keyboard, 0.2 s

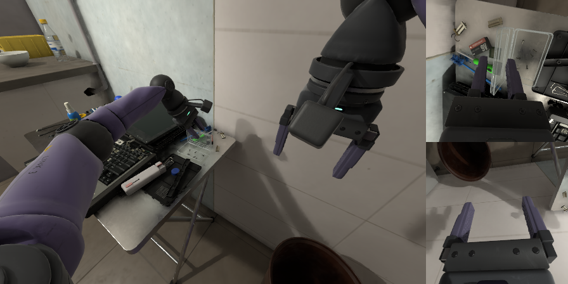R 133 154 165, 0 100 0, -82 0 57, 68. L -50 301 444, 47 87 13, -46 37 -81, 26. Camera 386, 0 61 79, 100 0 0

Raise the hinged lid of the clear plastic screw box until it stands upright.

L> a2 r5 z18
